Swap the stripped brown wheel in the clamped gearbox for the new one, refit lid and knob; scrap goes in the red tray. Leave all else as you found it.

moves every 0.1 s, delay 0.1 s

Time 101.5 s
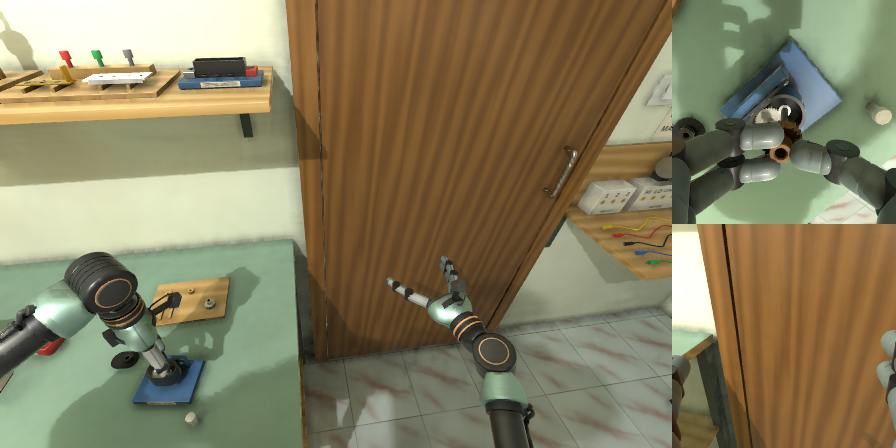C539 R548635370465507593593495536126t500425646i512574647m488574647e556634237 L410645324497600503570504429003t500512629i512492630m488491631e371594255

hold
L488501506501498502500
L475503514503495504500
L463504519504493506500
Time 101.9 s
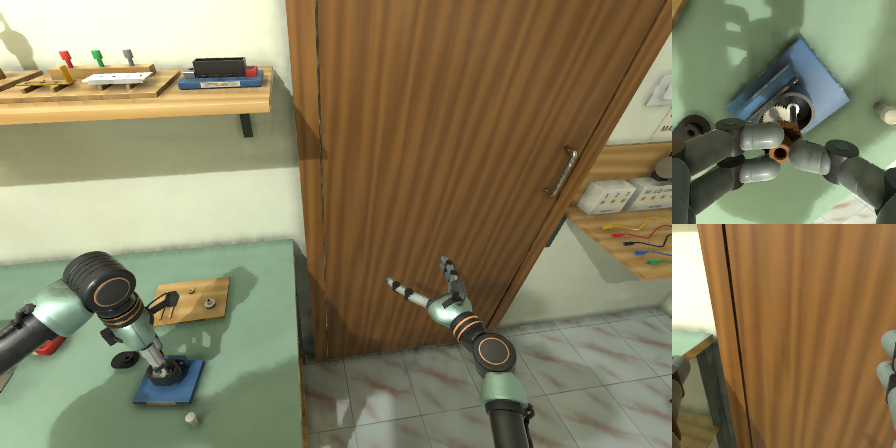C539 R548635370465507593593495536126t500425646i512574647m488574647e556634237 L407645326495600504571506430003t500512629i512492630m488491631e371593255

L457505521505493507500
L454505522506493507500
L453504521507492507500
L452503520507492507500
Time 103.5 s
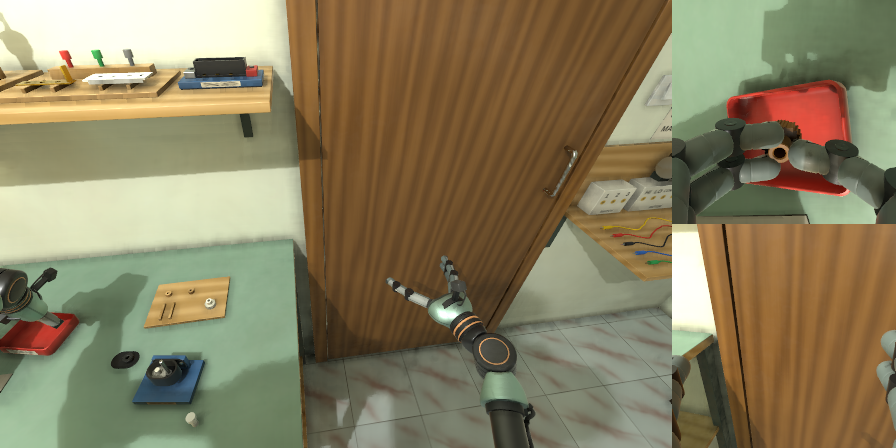C539 R548635370465507593593495536126t500425646i512574647m488574647e557634237 L322654355459584535584550478003t500511629i512492630m488491631e370589260

L470505501507496503500
L485504500
hold
hold
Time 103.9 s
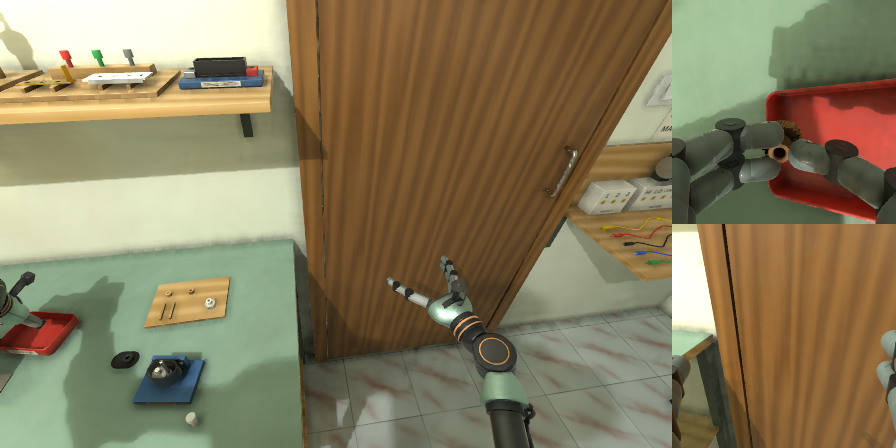C539 R548635370465507593593495536126t500425646i512574647m488574647e557634236 L310656356455580539583554486003t500511628i512492630m488491631e373592263

hold
hold
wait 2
L502498499
hold
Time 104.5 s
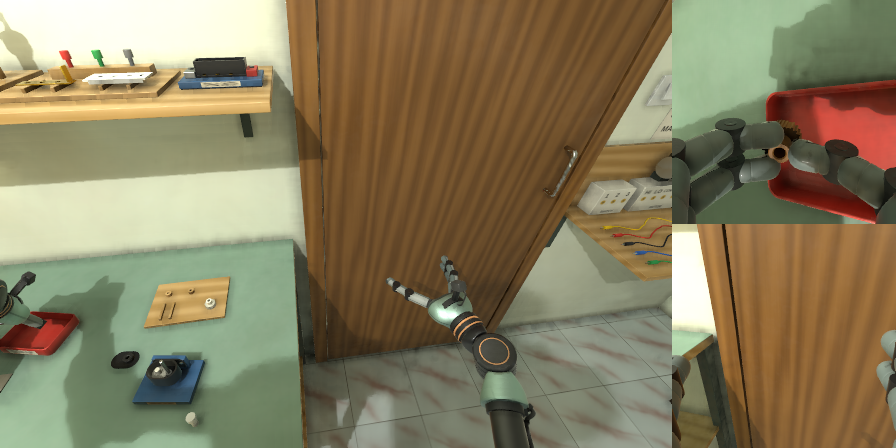C539 R548635370465507593593495536126t500425646i512574647m488574647e557634237 L311656356455580539583554486003t500511628i512492630m488491631e373592263

hold
hold
L498507497
L496517496
L497523496
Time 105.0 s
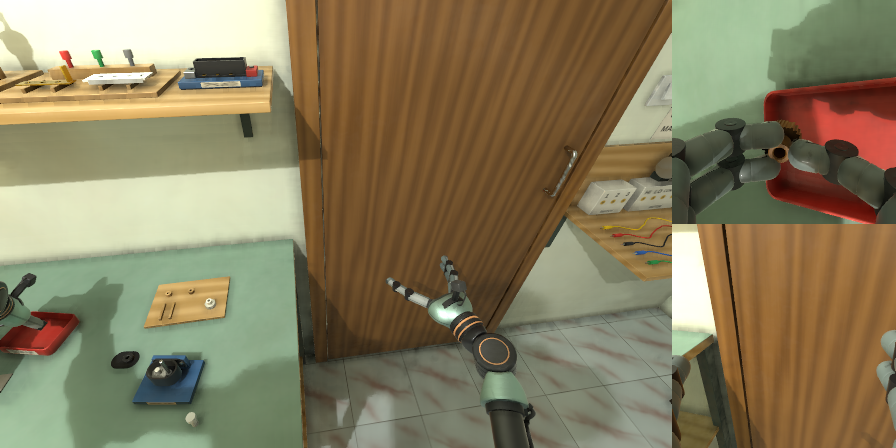C539 R548635370465507593593495536126t500425646i512574647m488574647e557634237 L310659355455580539583554486003t500511628i512492630m488491631e373592264

L499522498
L501517499
L501510499
L501504498
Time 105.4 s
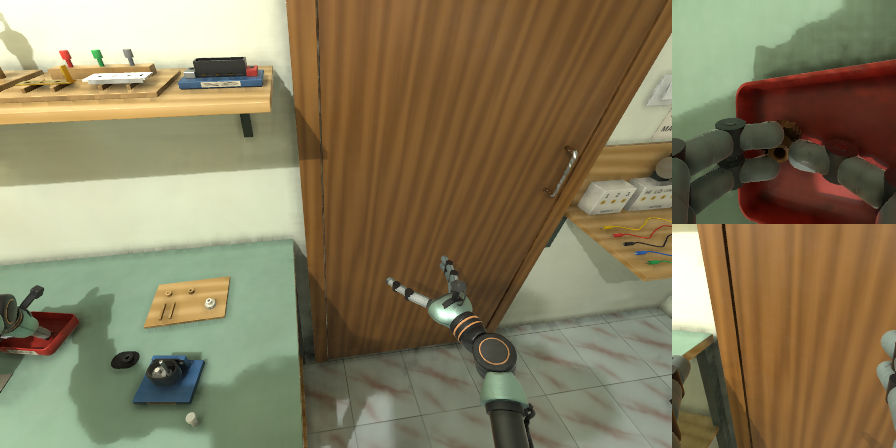C539 R548635370465507593593495536126t500425646i512574647m488574647e557634236 L309668355455580539583554486003t500511628i512492630m488491631e378597268

hold
hold
L501498499
hold
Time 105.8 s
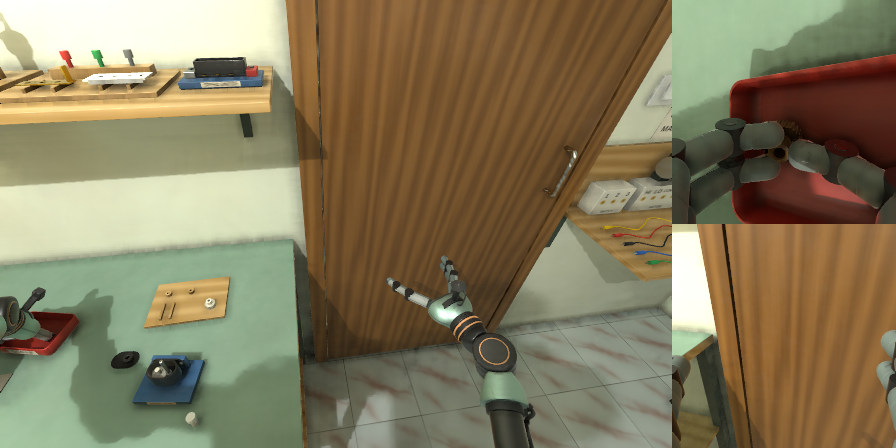C539 R548635370465507593593495536126t500425646i512574647m488574647e557634237 L309669355455580539583554486003t500511628i512492630m488491631e378598269

hold
Lt500499500
Lt500502500i500497500m500498499
Lt500506501i500493500m500494500
Lt500507501i500492500m500492500
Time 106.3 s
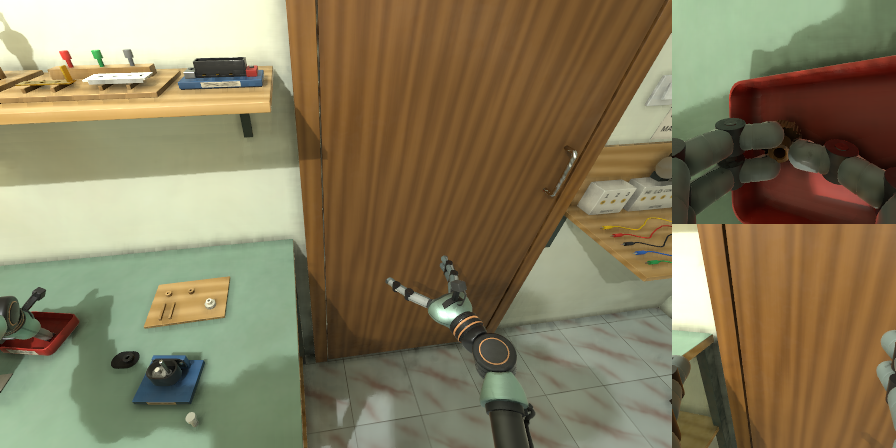C539 R548635370465507593593495536126t500425646i512574647m488574647e557634237 L309669355455580539583554486004t500512629i512491630m488490630e378598269

Li500492501
Li500496500
hold
hold
